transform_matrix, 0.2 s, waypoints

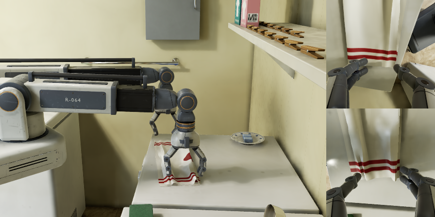R 449 -493 42, -1 1 -100, 80 -60 -1, 87, tips 0 -52 146, 12 51 147, -12 51 147. L 626 -189 52, -1 0 -100, -82 58 1, 57, tips 0 38 145, 12 -37 147, -12 -36 147. Camera -296 -1256 575, 62 73 -28, 76 -65 -1
right matrix: 0.600 0.800 -0.006 0.449 0.800 -0.600 0.006 -0.493 0.001 -0.008 -1.000 0.042; gripper: 0.087; thumb: 0.000 -0.052 0.146; index: 0.012 0.051 0.147; middle: -0.012 0.051 0.147
left matrix: -0.577 -0.817 -0.010 0.626 -0.817 0.577 0.003 -0.189 0.003 0.009 -1.000 0.052; gripper: 0.057; thumb: 0.000 0.038 0.145; index: 0.012 -0.037 0.147; middle: -0.012 -0.036 0.147

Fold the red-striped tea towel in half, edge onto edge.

right matrix: 0.599 0.801 -0.005 0.448 0.801 -0.598 0.005 -0.492 0.001 -0.007 -1.000 0.028; index: 0.012 0.051 0.146; middle: -0.012 0.052 0.146
left thumb: 0.000 0.037 0.145
